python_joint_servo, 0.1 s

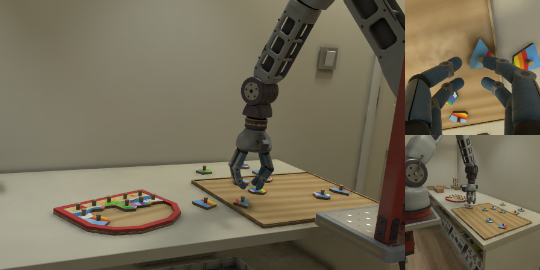R joints -20 33 123 1 25 -56, 701 159 69, 0 0 -100, 25 97 0, 28, tips 18 -22 147, 18 22 146, -18 21 147, -18 -22 147. Torso joints 429. Camera -451 1001 478, 84 -50 -20, -49 -87 9
arm.servo_j([-0.353, 0.568, 2.139, 0.010, 0.433, -0.972])
arm.gripper.move(0.028)
arm.move_thumb(0.018, -0.022, 0.147)
arm.move_index(0.018, 0.022, 0.146)
arm.move_middle(-0.018, 0.021, 0.147)
arm.move_ring(-0.018, -0.022, 0.147)
torso.move(0.429)

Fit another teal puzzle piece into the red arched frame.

arm.servo_j([-0.219, 0.555, 2.181, -0.011, 0.407, -1.158])
arm.gripper.move(0.029)
arm.move_thumb(0.018, -0.023, 0.147)
arm.move_middle(-0.018, 0.022, 0.147)
